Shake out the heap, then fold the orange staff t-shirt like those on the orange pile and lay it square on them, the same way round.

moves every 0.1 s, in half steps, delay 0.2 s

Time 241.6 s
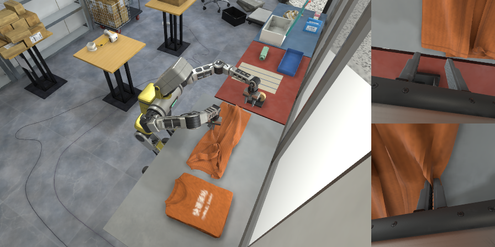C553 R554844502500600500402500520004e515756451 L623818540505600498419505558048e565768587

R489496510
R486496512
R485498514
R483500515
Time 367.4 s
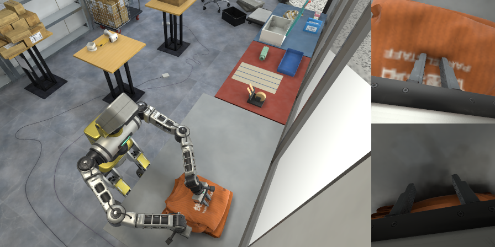C553 R500839320506600497409507541069e425775326 L538828359545586478456500410027e499775442

R505500509
R506496512
R507494514e509490504
R508494516
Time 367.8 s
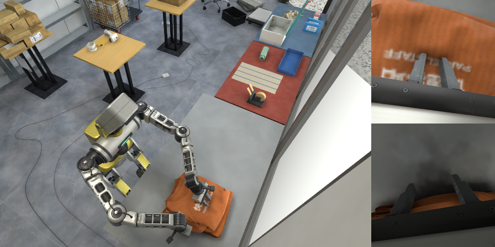C553 R501839322506600497409507541069e426775327 L538828359546586478456500410027e499775442

R509492513
R506490512
R505488511
R507486510
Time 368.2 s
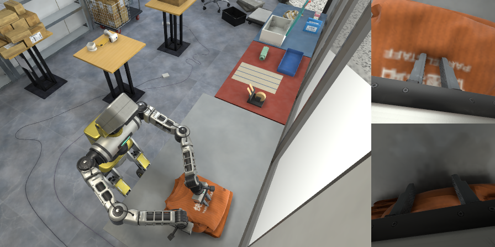C553 R502837325506600497409507541069e428773328 L538828359545586478456500410027e499775442

R507484510
R505484509
R505486511
R506488512
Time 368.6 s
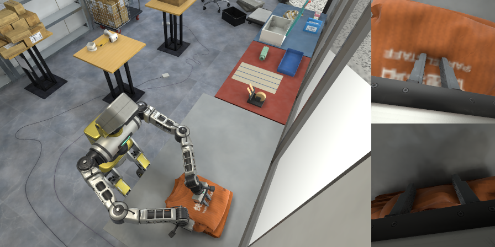C553 R503834327506600497409507541069e428772329 L538828359545586478456500410027e499775442

R507490514
R509490513
R508492512
R506496512
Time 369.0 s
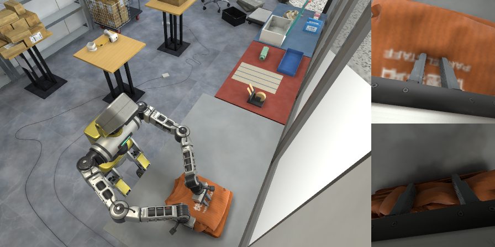C553 R505831330506600497409507541069e430771330 L538828359546586478456500410027e499775442

R505498511502500499500
R504500507
hold
R502500499
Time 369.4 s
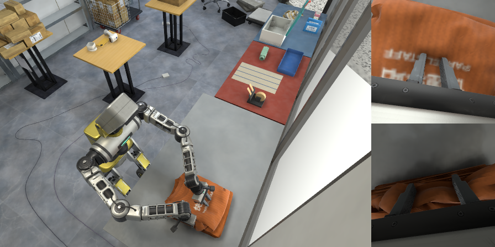C553 R506830332506600497409507541069e431770330 L538828359545586478456500410027e499775442

R502500499
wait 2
R496500493 L501502502
R493500486500500500497 L501492502
R488498477 L498480501
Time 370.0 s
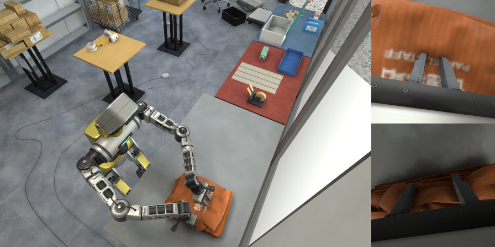C553 R506830332506600497409507541069e430770330 L538827359545586478456500410027e499775442

R486496471500500500497 L498468501
R483496471 L496464502
R479498472500500500496 L495468503
R469498475 L491478505
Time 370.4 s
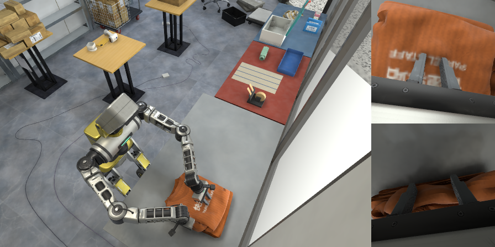C553 R503829326506600497409507541065e427770327 L537821359545587478456500410027e500772442

R462500479500500500496 L485486505
R457500486 L475492508
R456502493500500500496 L463494512
R458502501 L460496514e509488518
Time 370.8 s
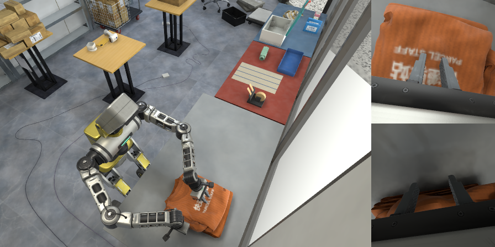C553 R495829322507600497409507541057e419769321 L534818361545587478456500410027e501770444

R463502507501500502496 L463498512e506490512
R468506512 L475502508
R468512516501500502495 L488510504
R468518516 L495522503
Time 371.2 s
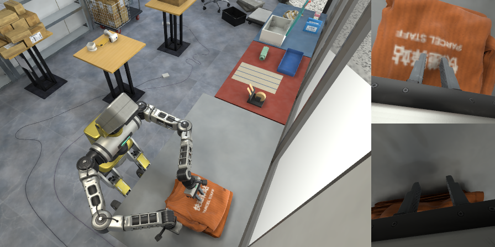C553 R486830323506600497409507541049e411769317 L526817363545586478456500410027e503769447

R467520515500500500497 L496530500
R471520514 L498534501
R475518513 L500534500
R480514510 L500528500
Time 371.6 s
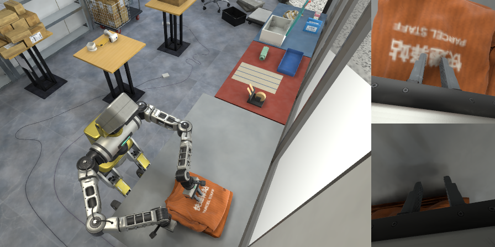C553 R479834327506600497409507541041e405771315 L525823364545587479456500410027e503772447

R488510506 L500520500
R493506504 L500512500
hold
hold
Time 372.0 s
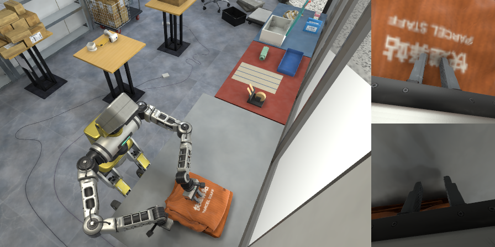C553 R476836328506600497409507541041e403772314 L525828364545587479456500410027e502774447

hold
R502500504 L500506500
R505500509 L500512500
R506500512
R508500516
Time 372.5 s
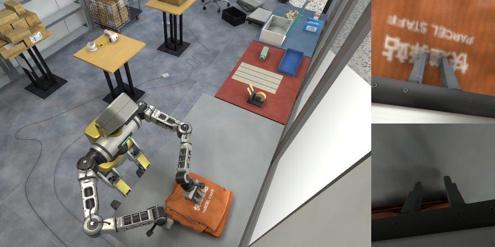C553 R476836329506600497409507541041e403772314 L525829364545587478456500410027e502775447

R512498519
R512498519
R510498520
R509496518
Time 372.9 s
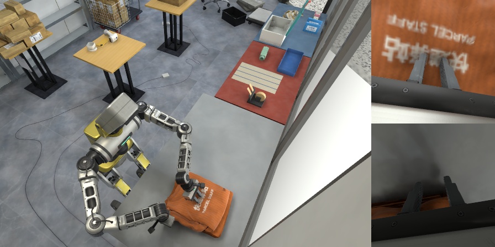C553 R478836333506600497409507541041e406772315 L525829364545586478456500410027e502775447

R509492518
R508488516
R508486516500500500497
R509486518
